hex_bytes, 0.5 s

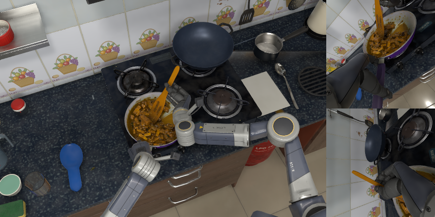R -1 1036 748, -62 -6 78, 60 61 52, 0, tips 17 35 124, 25 49 125, 4 51 126, -12 50 122, -27 53 108. L -89 1166 503, 0 100 0, 27 0 -96, 88, tips 16 4 125, 22 -99 126, 6 -99 125, -10 -41 63, -21 -40 56. Base. Camera 1351, -2 85 53, 100 2 0

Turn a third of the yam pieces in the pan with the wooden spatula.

A13751848838832710FE98008008008038128108008008008008008008008008008057FF8008008008000FB80482A7FB8008008008007F08007F480080D800800800800800800
